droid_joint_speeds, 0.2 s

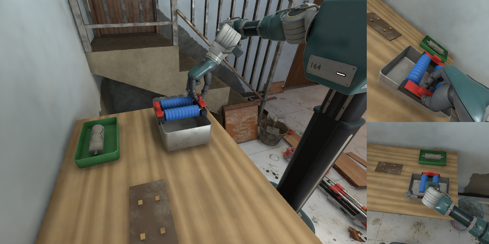R joints 55 76 -61 141 48 -73 66, 419 -191 136, 2 5 -100, 100 3 2, 7, tips 14 35 124, 23 58 125, 6 58 125, -10 43 56, -22 42 51. Torso joints 715. Camera 646 364 432, -23 -79 -57, -96 29 -1

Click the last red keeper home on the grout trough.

[-0.06, 0.00, -0.03, -0.02, -0.09, 0.06, 0.01, 1.00, 0.000, 0.000, 0.000, 0.000, 0.000, 0.000, 0.000, 0.000, 0.000, 0.000, 0.000, 0.000, 0.000, 0.000, 0.000, 0.000]
